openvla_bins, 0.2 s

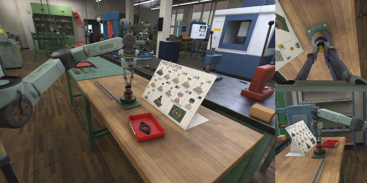R -57 -59 879, -4 92 39, -98 4 -20, 18. Base. Camera 1304, 4 -92 -39

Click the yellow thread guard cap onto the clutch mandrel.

128 128 128 128 128 128 85 128 128 128
